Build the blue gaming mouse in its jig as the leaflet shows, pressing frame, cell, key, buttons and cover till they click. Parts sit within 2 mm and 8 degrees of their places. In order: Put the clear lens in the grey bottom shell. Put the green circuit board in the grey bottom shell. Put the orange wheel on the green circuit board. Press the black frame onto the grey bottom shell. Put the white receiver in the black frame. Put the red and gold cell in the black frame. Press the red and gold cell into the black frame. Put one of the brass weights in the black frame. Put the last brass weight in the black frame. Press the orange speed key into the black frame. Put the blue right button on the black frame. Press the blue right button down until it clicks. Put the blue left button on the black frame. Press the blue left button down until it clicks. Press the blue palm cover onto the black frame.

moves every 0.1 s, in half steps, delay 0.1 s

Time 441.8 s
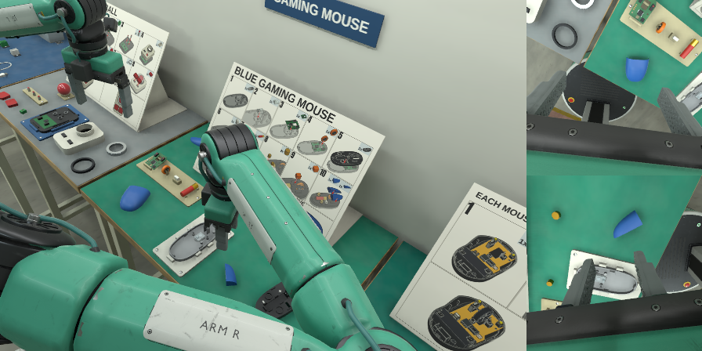C542 R496645365499600500475500403046e536599282 L424616428500600500594500465110e337586450

R526482470500466500500
R530482471500466500506
R530482469500466500500
R530482469500466500505
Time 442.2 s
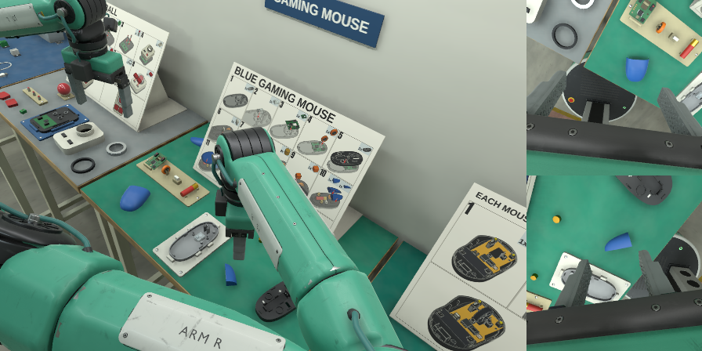C542 R503642359500600500500500400057e532586271 L424616428500600500594500465110e337586450

R530484469500466500500
R532484470500466500506
R530484469500466500500
R529482469500466500505
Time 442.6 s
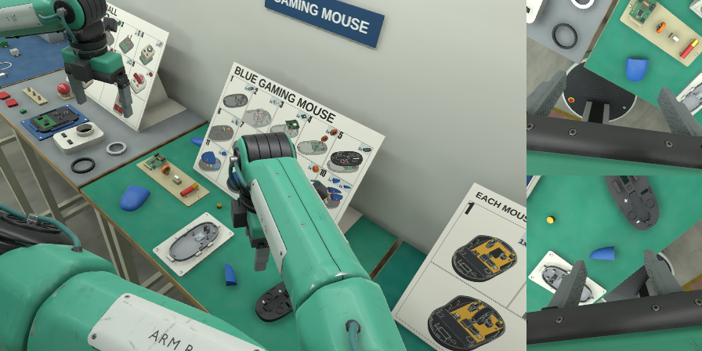C542 R510639352499600500524500403068e526574262 L424616428500600500594500465110e337586450

R529484469500464498500
R530484469500466498505
R528484471500468500500
R527484475500472500500
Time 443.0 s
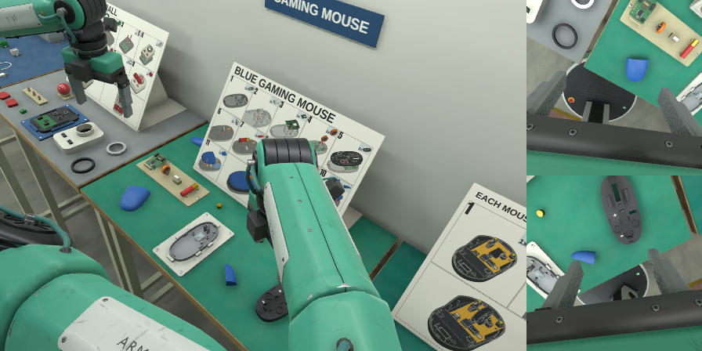C542 R516636346500600500548500412078e520566255 L424616428500600500594500465110e337586450

R520488481500478500500
R511492486500486500500
R503494493
R501496496500498498500
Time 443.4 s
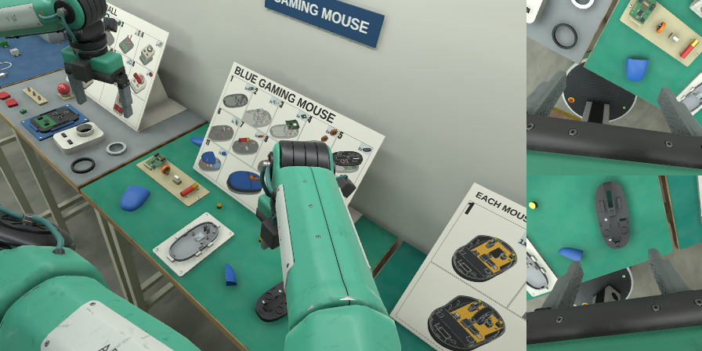C542 R520634343499600500560501420078e516563251 L424616428500600500594500465110e337586450

hold
hold
L503512505502504498494e498490500
L512526513505508497481e496482499
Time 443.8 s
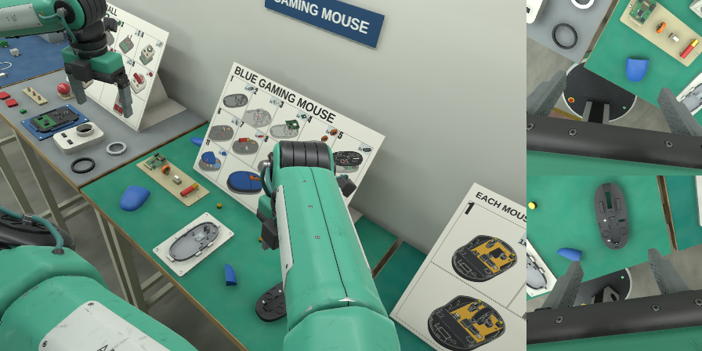C542 R521634343500600500560500420078e516562251 L424616428500600500593500464108e337586450

L520540522507514495500e504496499
L525550527509518494488
L529556528512520492500
L531556527512520492488
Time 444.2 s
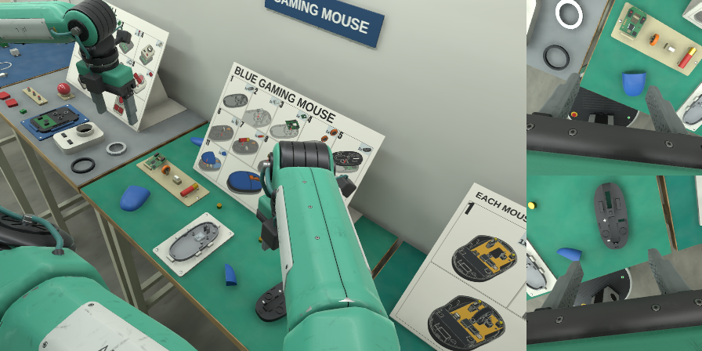C542 R521634342500600500560500420078e516563251 L428624432503600504590500456079e337586450

L531556529512518492500
L531556530512518492487
L531558530512520492500
L531560527512520492492
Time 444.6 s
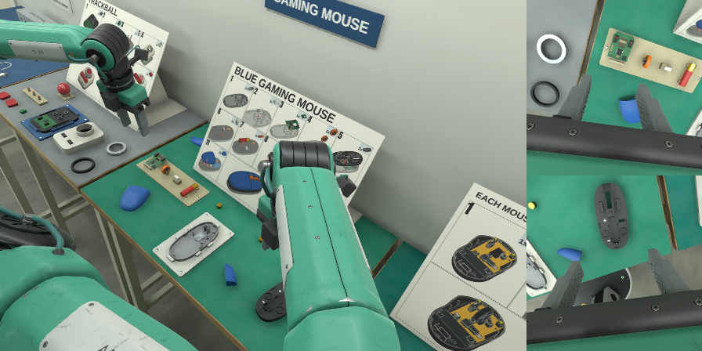C542 R521634343500600500560500420078e516563251 L436638439510599513582499443054e339592450

L526556523509516494500
L520550520507514493500
L513546515
R496498499 L508542512502502498500
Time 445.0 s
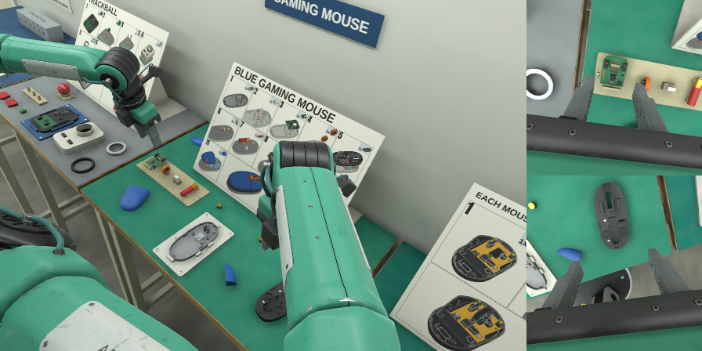C542 R521634343500600500560500420078e516563251 L441650444516597517575500433046e341598449

L505540507
L503536505
L502528502
L500518500
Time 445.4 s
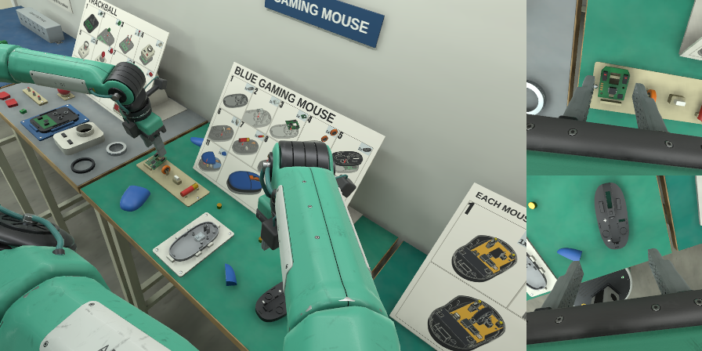C542 R520634343500600500560500420078e516563251 L443658446516597517575500433046e342602449

L498508498
hold
L498498500
hold
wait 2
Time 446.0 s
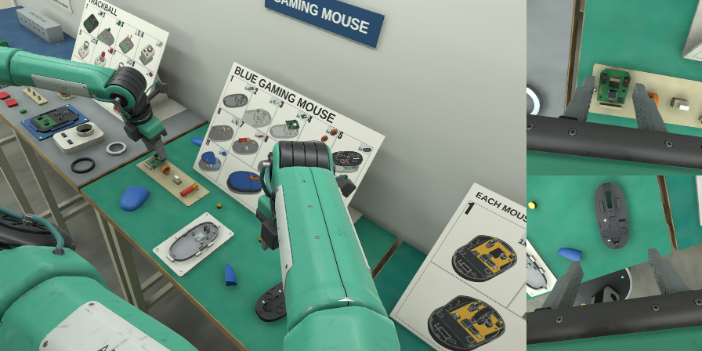C542 R520634343500600500560500420078e516563251 L443660446516597518575500433046e342604448

hold
hold
L496496497
hold
hold
L496498499
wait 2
L498502500
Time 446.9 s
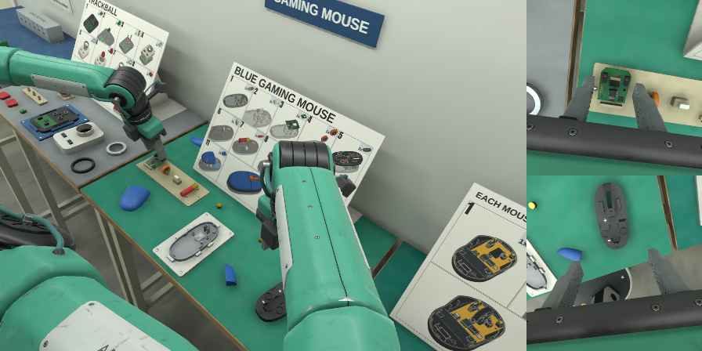C542 R520634343500600500560500420078e516563251 L443660446516597518575500433046e342604449

L498506500500500500497
L500512500
L502514500
L502514500
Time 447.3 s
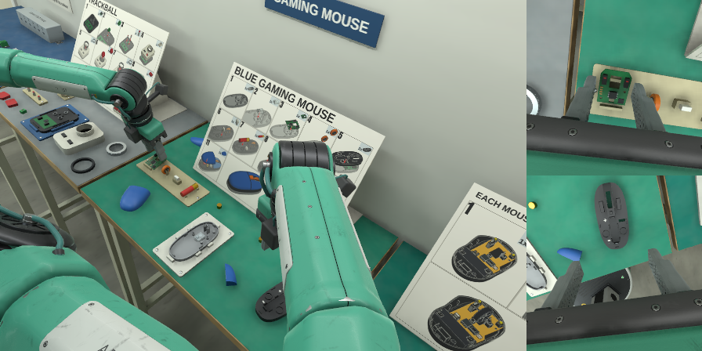C542 R520634343500600500560500420078e516563251 L443662446516597517575500433043e342604448

L502512500500500498500
L502510500
L500506500
L500502500
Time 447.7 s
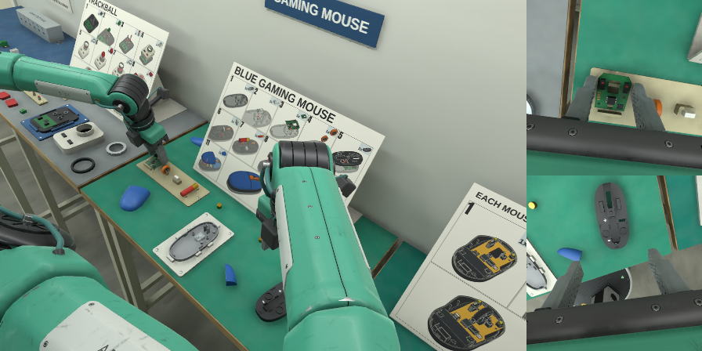C542 R520634343500600500560500420078e516563251 L444665446516597518575500433043e343606448

hold
hold
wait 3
L498498500500500500497
hold
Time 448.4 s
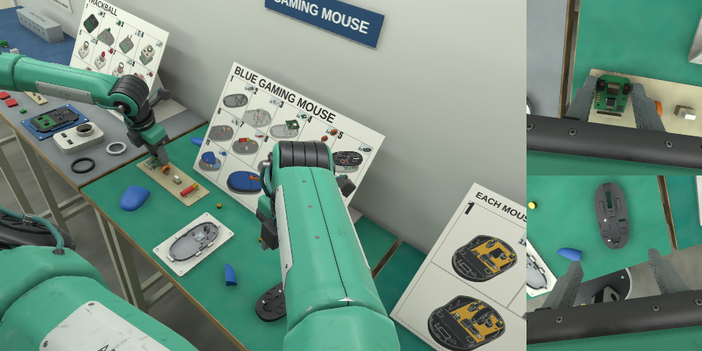C542 R520634343500600500560500420078e516563251 L444665446516597518575500433043e343606448

L498500500500500500497
hold
L498500500500500500497
hold
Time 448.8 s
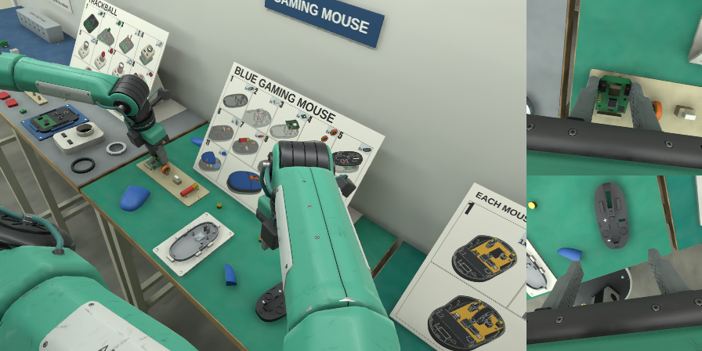C542 R520634343500600500560500420078e516563251 L444665446516597517575500433037e343606448

L498500500500500500497
L498500500500500500497
L498500500500500500497
hold
L498500500502500500497
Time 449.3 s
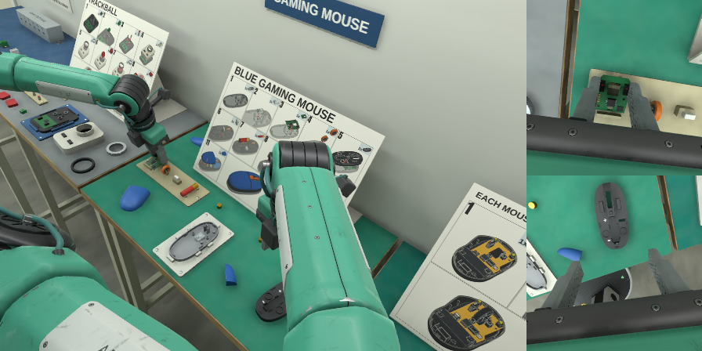C542 R520634343500600500560500420078e516563251 L444665446516597517575500433033e343606448

L498500500502500500497
L498500500500500498497
hold
L498500500500500500497
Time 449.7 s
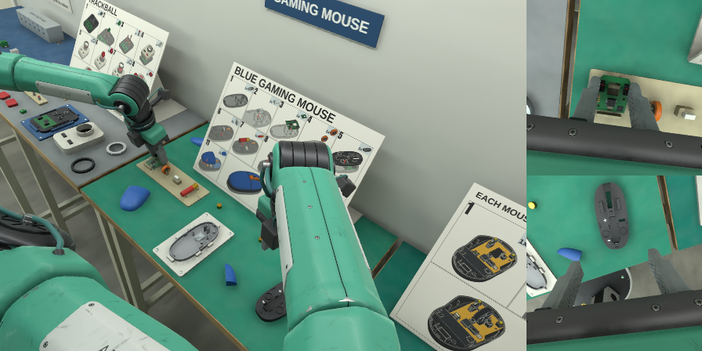C542 R520634343500600500560500420078e516563251 L444665446516597518575500433033e343606448

hold
L498494500
L500490500
L500482498
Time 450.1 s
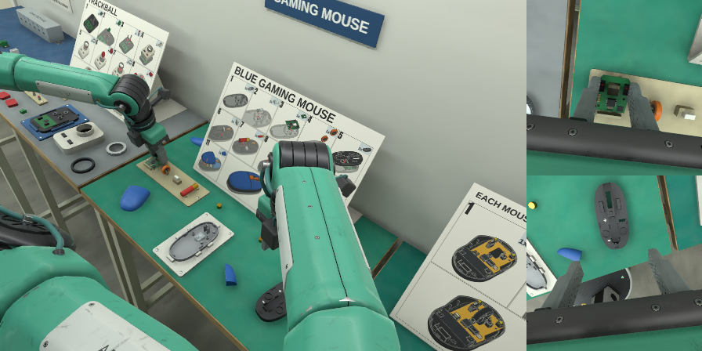C542 R520634343500600500560500420078e516563251 L444665447516597517575500433033e343606448

L501474496498500502500
L500464492495500503500
L501460486495500507500
L501458482495500507500
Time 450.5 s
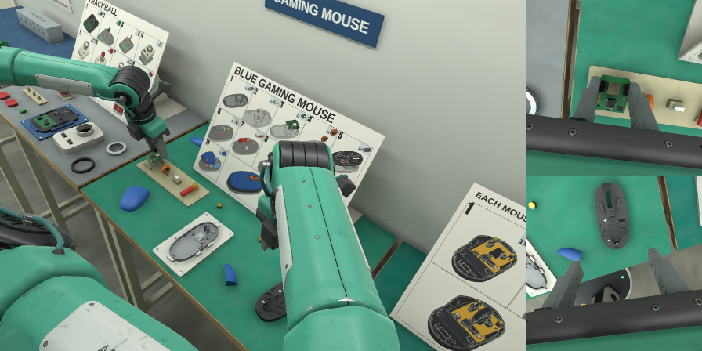C542 R520634343500600500560500420078e516563251 L445659445514598515575500433033e344604448

L507460477493500507500
L520476459493500507500
L536492442495500505500
L542498433497500506500
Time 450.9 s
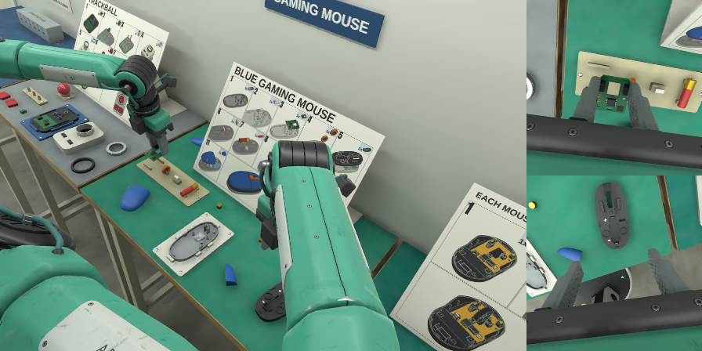C542 R520634343500600500560500420078e516563251 L448653439509599511574500433033e349600447

L542498433495500503500
L539498434495500503500
L539500434495500503500
L540498432495500503500
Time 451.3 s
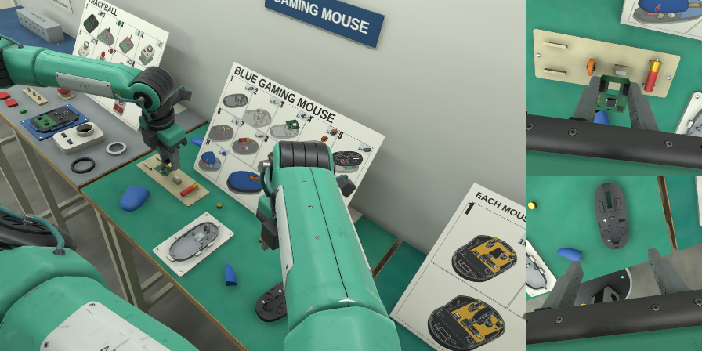C542 R520634343500600500560500420078e516563251 L457653425506600508575501433033e362600443

L538496430495500503500
L540496430495500503500
L542498433495500503500
L542498433495500503500
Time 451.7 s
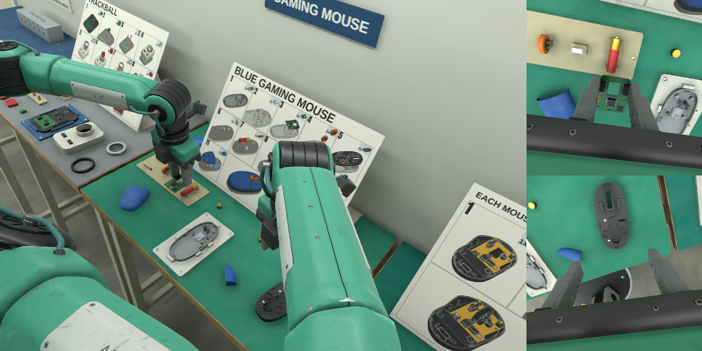C542 R520634343500600500560500420078e516563251 L465653412504600505575500433033e374600436

L542496433495500503500
L540498432
L537502438498500502500e549512457
L531508447
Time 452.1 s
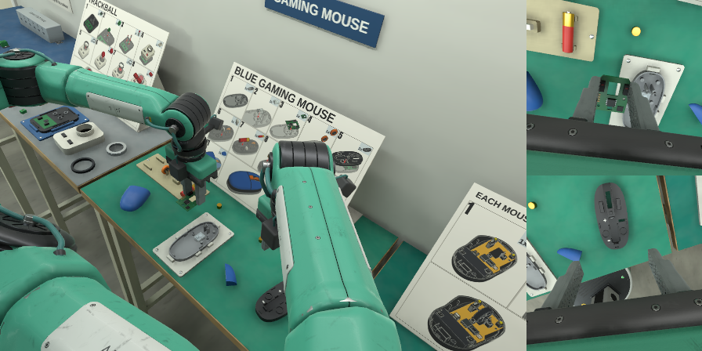C542 R520634343500600500560500420078e516563251 L475653397501600501575500433033e386600428

L527512458
L521514463
L516514469e524524472
L508508481e514524482
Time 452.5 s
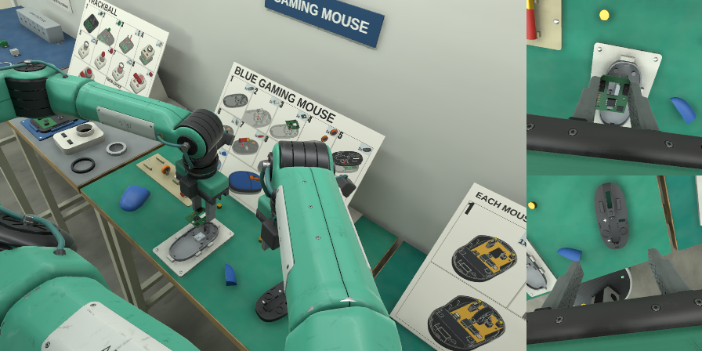C542 R520634343500600500560500420078e516563251 L481656388500600501575500433033e393602421

hold
hold
L498496500498500500497
hold
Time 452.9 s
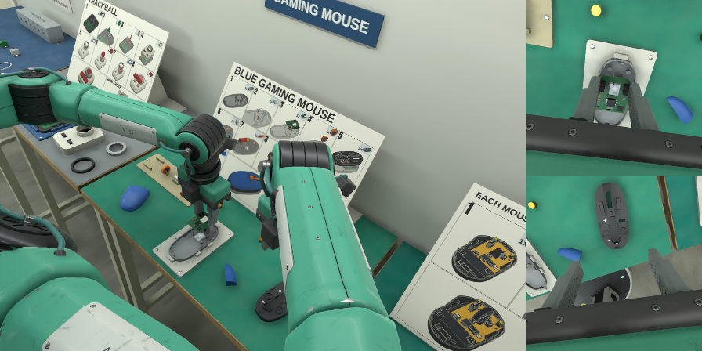C542 R520634343500600500560500420078e516563251 L482657387500600501575500433033e394605419

L498498500500500500500
hold
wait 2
R497498504 L496498501 B500500498
R496498509500498500500 L493498507500498500500 B500500495
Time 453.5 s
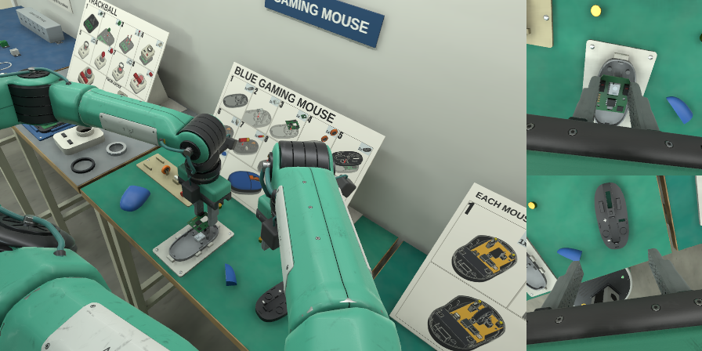C542 R520634343500600500560500420078e516563251 L482657387500600500575500433033e394605419

R495498517500496500500 L489498512500496500500 B500500492
R493498523500494500500 L485498515500496500500 B500500489
R491498527500494500500 L482498519500494500500 B500500486
R490496533500494500500 L479498524500492500500 B500500483
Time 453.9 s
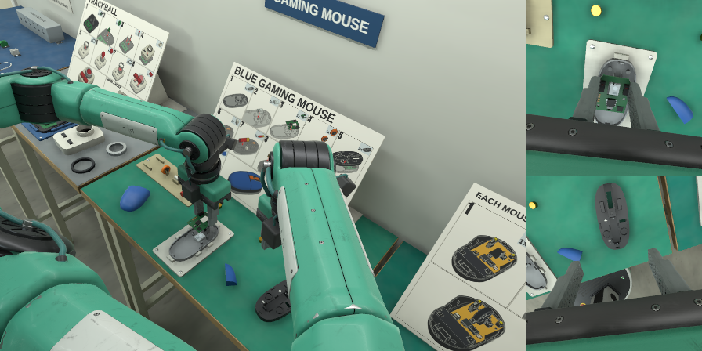C542 R520634343500600500560500420078e518566251 L482657387500600500575500433033e395605420

R489498537500492500500 L478498528500492500500 B500500481
R488498540500492500500 L476498530500492500500 B500500479
R487498544500492500500 L473498531500492500500 B500500478
R487498546500492500500 L473496533500492500500 B500500477
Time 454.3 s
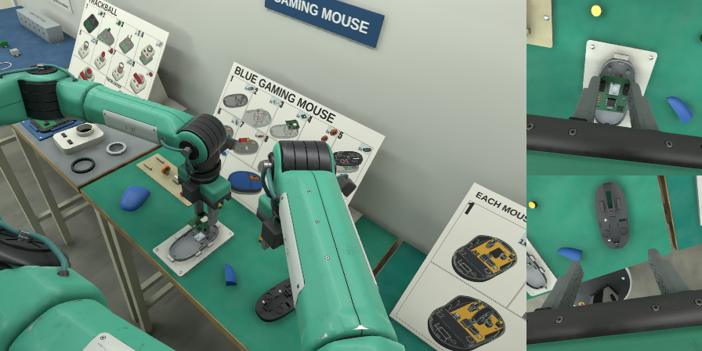C542 R520634343500600500560500420078e521573250 L482657387500600500575500434033e396605424

R487498546500490500500 L473498533500490500500 B500500477
R487498544500490498500 L473498531500490500500 B500500477
R485498544500492498500 L473498531500490500500 B500500478
R488498540500492500500 L476498530500492500500 B500500479
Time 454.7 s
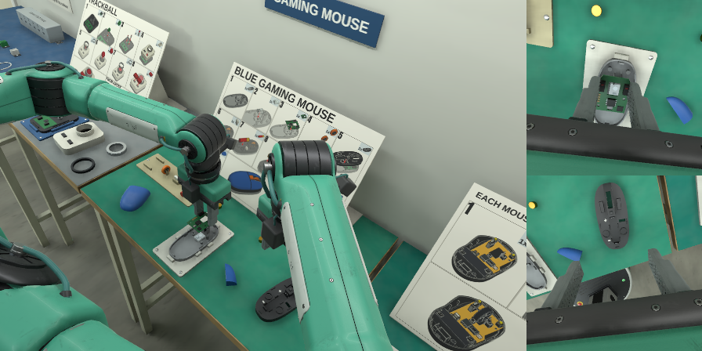C542 R521634343500600500560500420078e525587250 L482657387500600500575500434033e398606428

R488498538500492500500 L478498528500492500500 B500500480
R490498533500492500500e519546549 L479498524500494500500 B500500483
R490498529500494500500 L482498519500496500500e483510513 B500500485
R491498523 L484498517500496500500 B500500488
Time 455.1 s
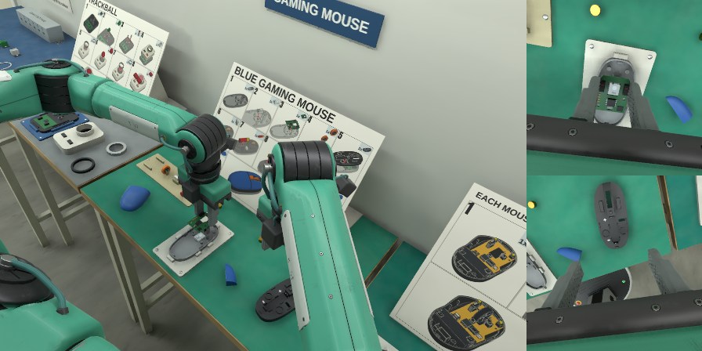C542 R521634343499600500560500420078e527600253 L482657387500600500575500433033e400606431

R493500517500498500500 L487498512500496500500 B500500491
R496498509 L493498507 B500500495
R497496504500498498500
hold
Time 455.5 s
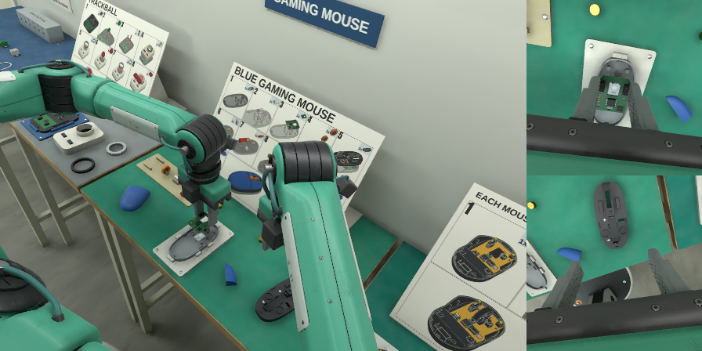C542 R521634342499600500559500420078e527604253 L482657387500600500574500433033e401607433

hold
hold
L498500500
L498502498
L500506498
